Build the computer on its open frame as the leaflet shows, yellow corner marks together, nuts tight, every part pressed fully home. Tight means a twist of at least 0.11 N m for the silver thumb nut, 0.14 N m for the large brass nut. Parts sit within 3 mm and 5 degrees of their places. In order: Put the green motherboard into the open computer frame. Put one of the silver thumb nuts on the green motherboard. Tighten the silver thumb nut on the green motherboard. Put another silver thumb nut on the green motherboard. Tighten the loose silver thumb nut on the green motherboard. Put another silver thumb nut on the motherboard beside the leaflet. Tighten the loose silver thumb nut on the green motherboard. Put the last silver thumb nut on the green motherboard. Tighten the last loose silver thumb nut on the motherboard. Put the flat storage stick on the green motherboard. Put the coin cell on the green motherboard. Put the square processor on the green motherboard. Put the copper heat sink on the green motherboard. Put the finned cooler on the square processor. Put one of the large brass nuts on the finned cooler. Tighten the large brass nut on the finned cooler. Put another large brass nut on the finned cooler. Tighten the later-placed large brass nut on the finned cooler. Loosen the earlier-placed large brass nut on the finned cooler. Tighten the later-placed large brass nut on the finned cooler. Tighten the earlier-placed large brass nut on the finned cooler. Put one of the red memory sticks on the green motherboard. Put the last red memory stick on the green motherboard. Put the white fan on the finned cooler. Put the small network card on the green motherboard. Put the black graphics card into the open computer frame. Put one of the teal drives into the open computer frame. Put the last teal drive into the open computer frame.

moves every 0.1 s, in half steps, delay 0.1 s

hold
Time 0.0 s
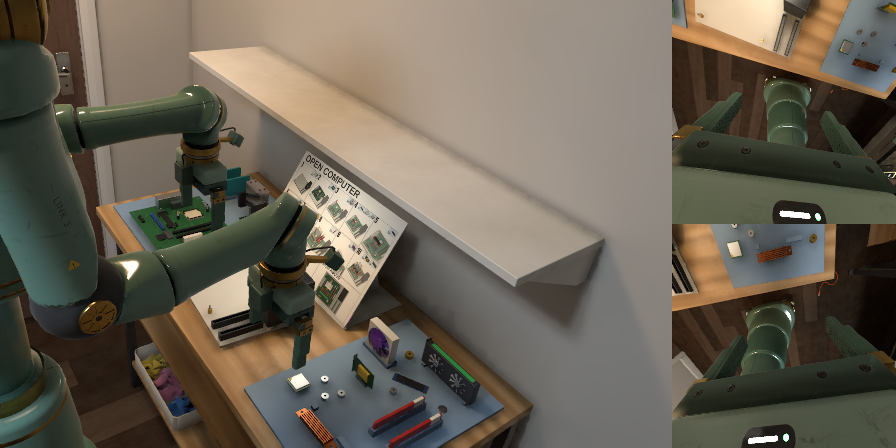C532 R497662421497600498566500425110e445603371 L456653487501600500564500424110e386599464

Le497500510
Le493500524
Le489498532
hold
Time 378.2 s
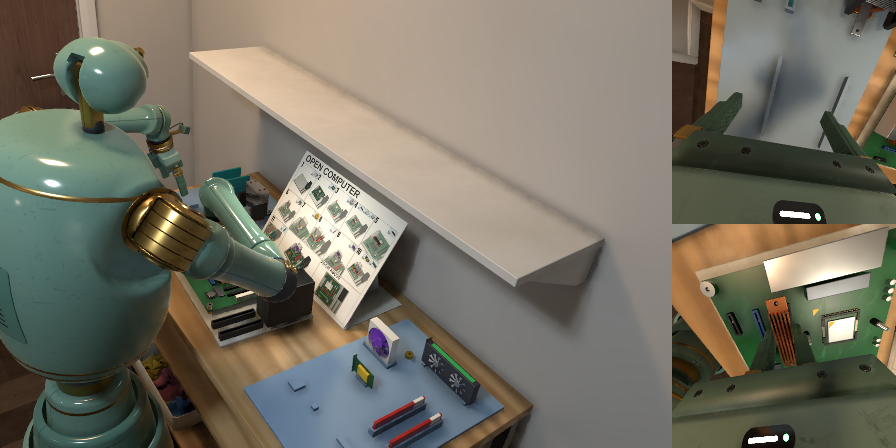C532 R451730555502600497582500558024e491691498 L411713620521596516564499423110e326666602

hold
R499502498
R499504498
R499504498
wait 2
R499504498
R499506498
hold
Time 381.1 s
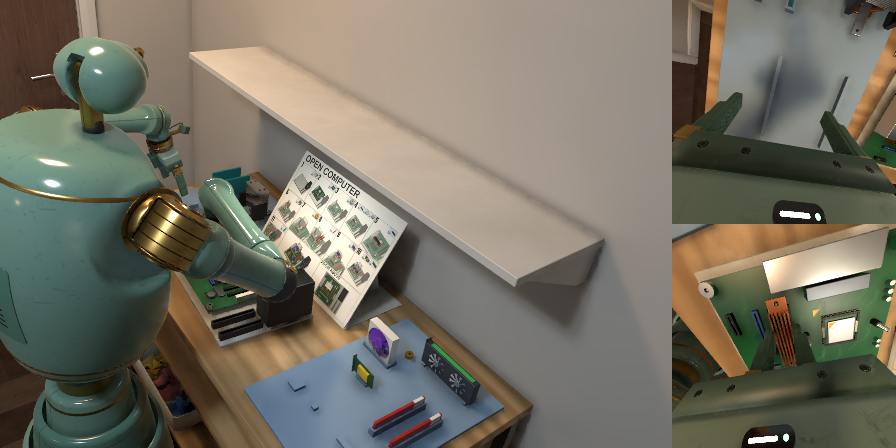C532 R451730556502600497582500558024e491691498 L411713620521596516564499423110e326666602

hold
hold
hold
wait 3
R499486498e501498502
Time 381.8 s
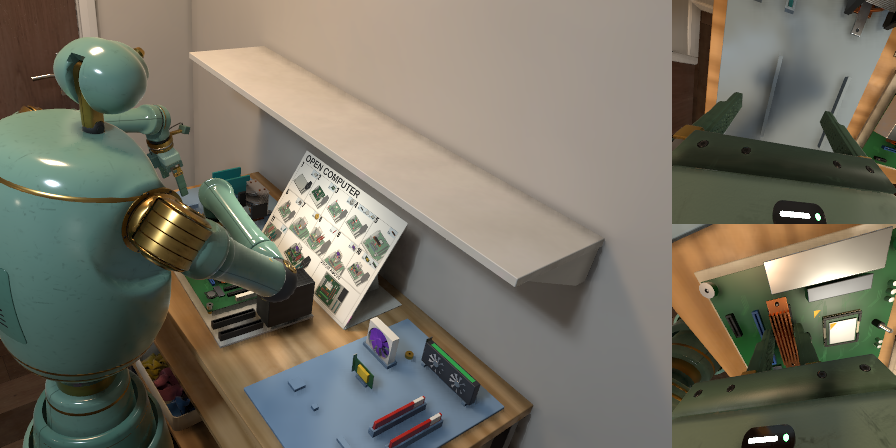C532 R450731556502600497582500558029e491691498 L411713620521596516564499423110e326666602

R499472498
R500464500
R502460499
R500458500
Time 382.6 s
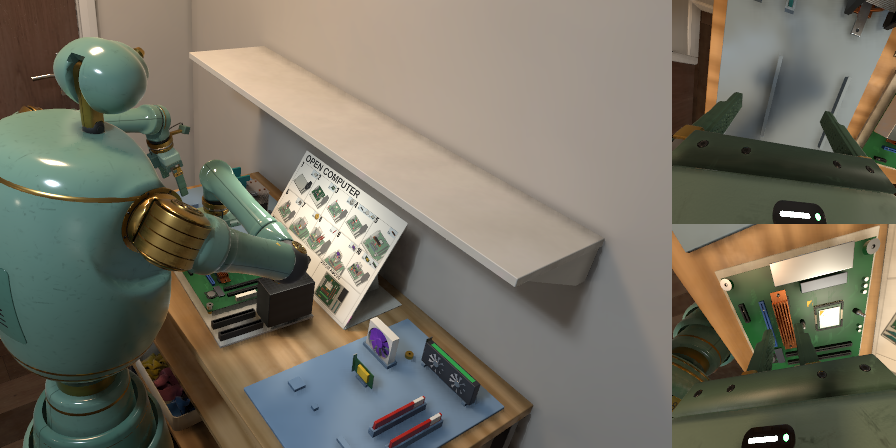C532 R451718555502600497582500558029e496682503 L411713620521596516564499423110e326666602

hold
hold
R510492492500500500504 L513496501
R520484481 L529492502
R535472469e537484474 L550486502499502503500
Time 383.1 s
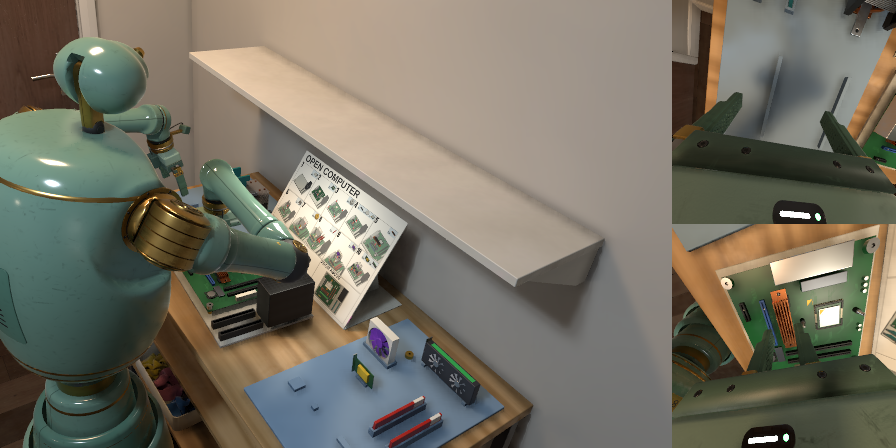C532 R451717555502600497582500558033e497681502 L412713621521597516564499423110e327666603

R545462461 L564482503
R550458458 L572480502498504501500
R552462458500500500500 L572480502498504501496
R554474457503500501500e540488443 L571482504
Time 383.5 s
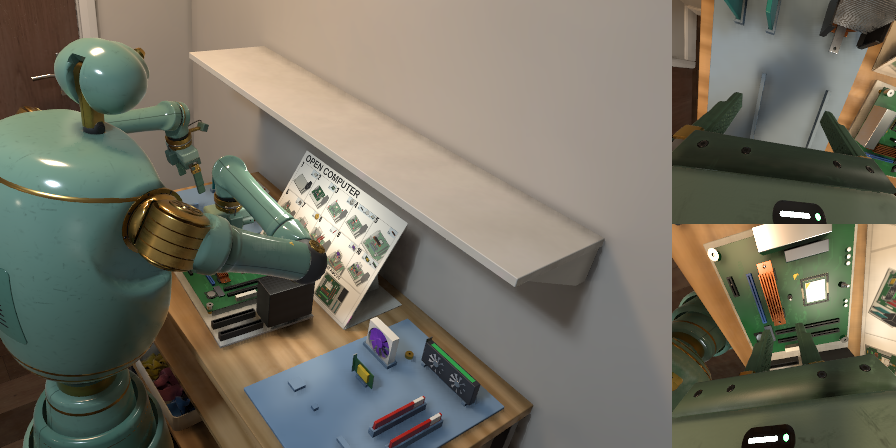C532 R460710547502600497582500558033e506675496 L425709621520597514563499422110e341669606

R557486458504500505500 L569482505501502502500
R558492457504500505500 L569490505501502502500
R559492459506500504500 L569500505500502500500
R557490458506500504500e518508422 L569502505500502500500
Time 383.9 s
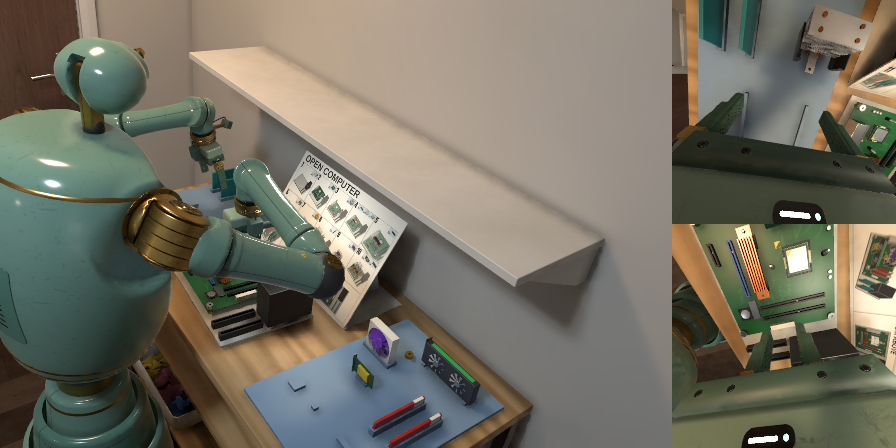C532 R473706538499600500582500558033e515674481 L440706623518597513561499421106e359669608

R556490456506500504500 L569502505
R556490456506500504500 L571504504500500500500
R555492461506500504500 L569504507
R544494470505500502500 L554504506500502500500
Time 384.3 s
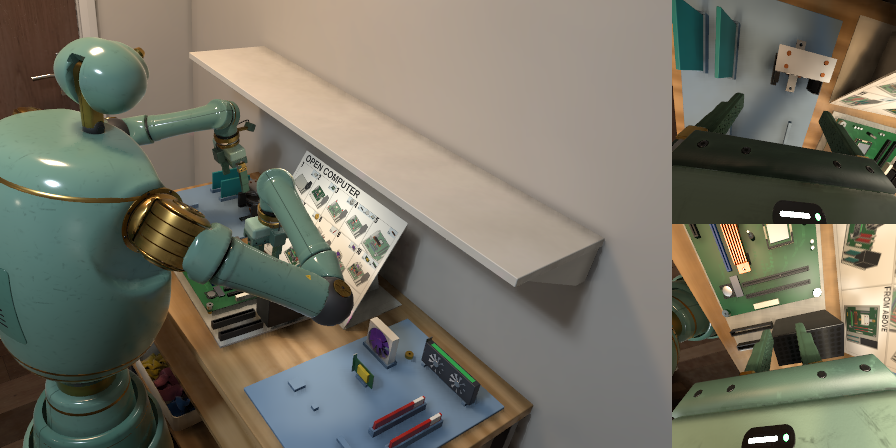C532 R486704529496600506582500558033e518675463 L456707624518598512561499421106e375669606

R530496479503500501500e498504462 L534502504
R515498490 L516500502
hold
hold
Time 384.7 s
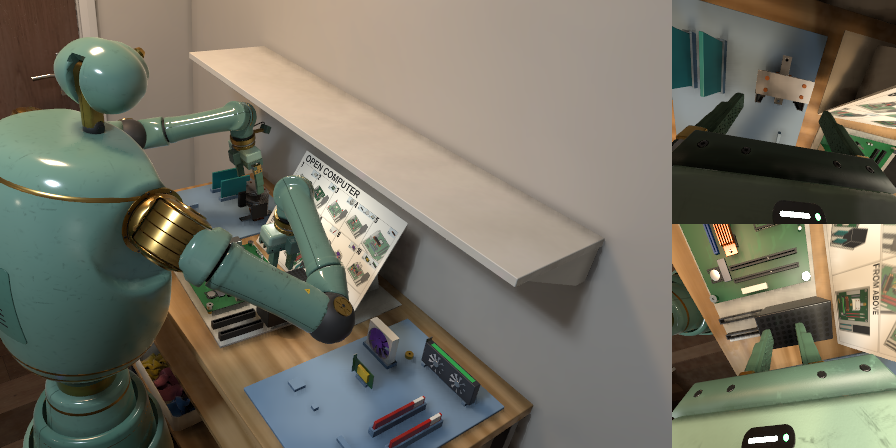C532 R493703524494599508582500558033e518676454 L464708625517598512560499420106e384667604

hold
hold
L503502503
L507506506500498500503
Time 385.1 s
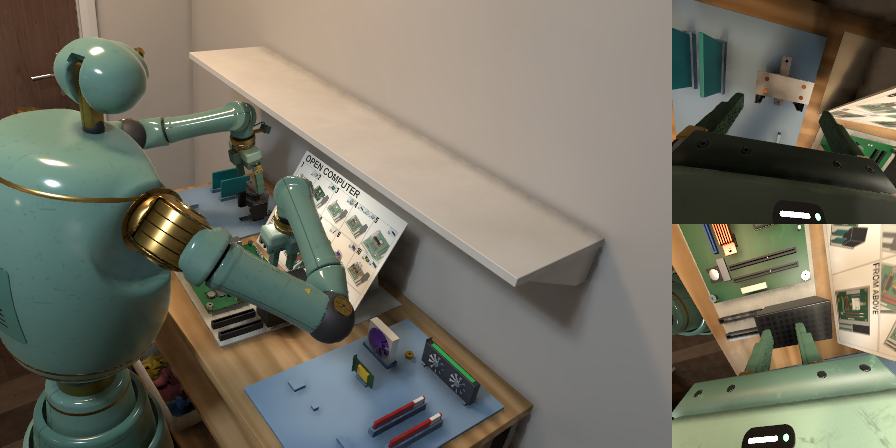C532 R493703524494599508582500558033e518676454 L464708625518598512560499420106e384667604

L511510511
L514512514502500499493
L517514515
L515514516502498499500
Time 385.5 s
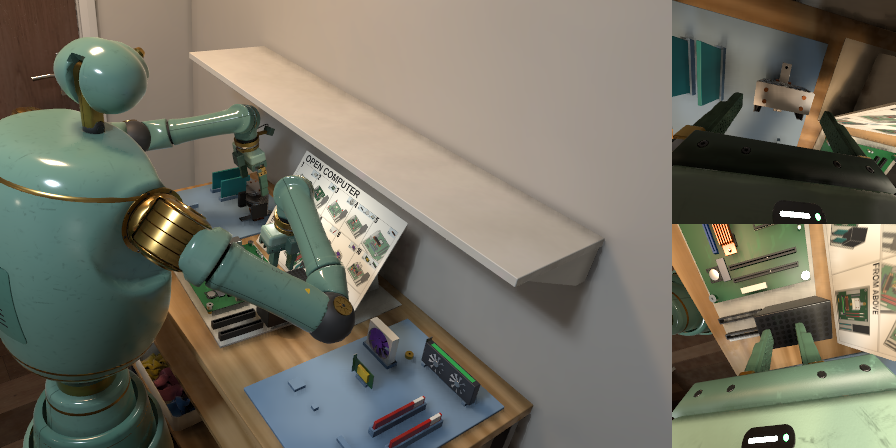C532 R493703524494599508582500558033e518675454 L467710628517598512560499420101e387667603

L508514510
L504516505
L501520502
L503520501
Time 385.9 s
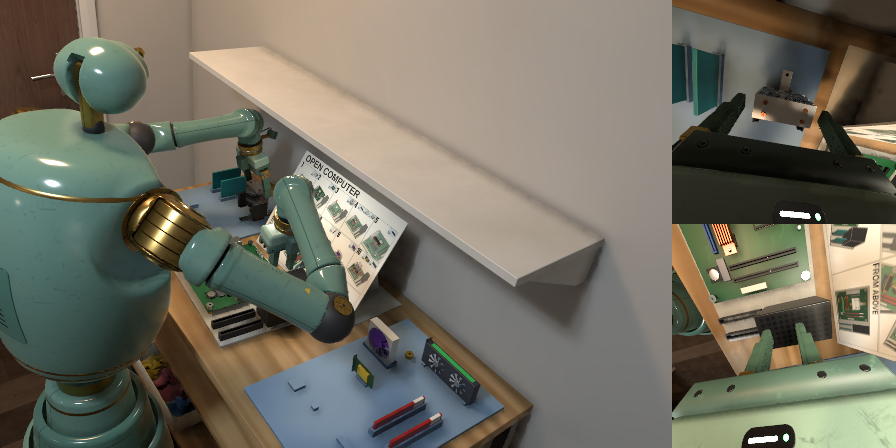C532 R493703524494599508582500558033e518675454 L469714630517598513561500421102e390668601

L503520501
R499498498 L503518501
L502514499
L500508500
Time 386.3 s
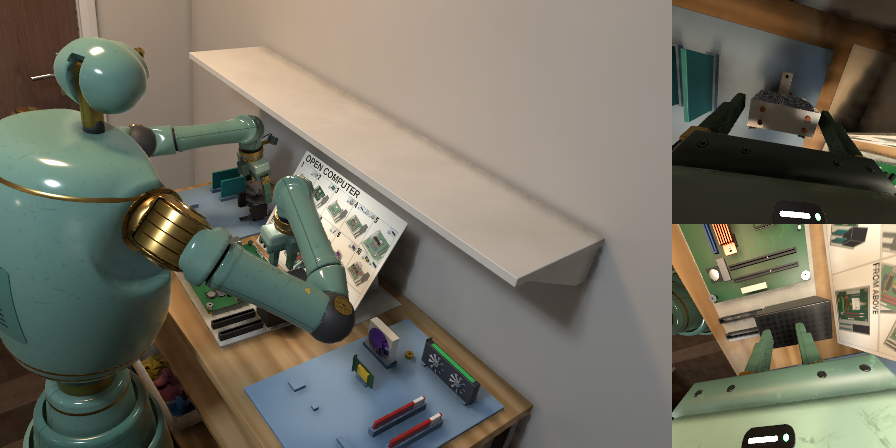C532 R493703524494599508582500558033e518675454 L470719630517598513561500421102e391669600

L500504500
hold
hold
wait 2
L498498501499500498460
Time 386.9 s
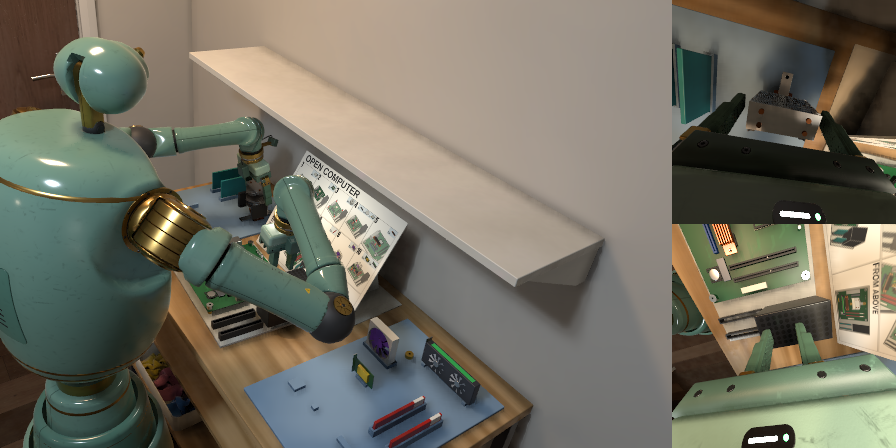C532 R493703524494599508582500558033e518675454 L470720630517598513561500421102e391670600

L498498501499500498460
L499500498500500500460
L499500498501500502490
L499500498500500500490
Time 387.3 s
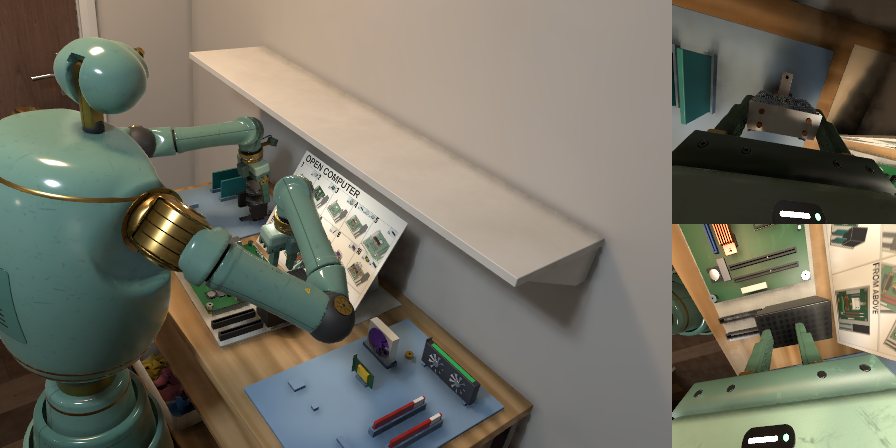C532 R493703524494599508582500558033e518675454 L470720630518597513561499421080e391670600

L497500499500500500490
hold
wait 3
L497494499
L497490499
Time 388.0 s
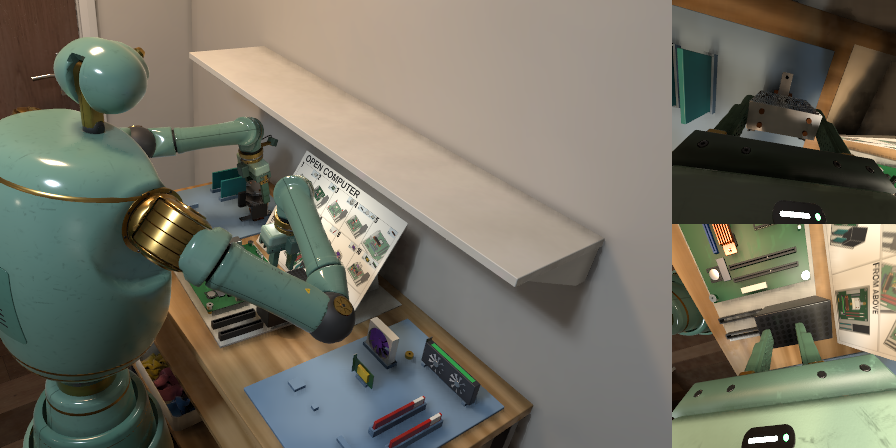C532 R493703524494599508582500558033e518675454 L470719630518597513561500421080e390670600

L499482498
L497474497
L495472498
L497472497
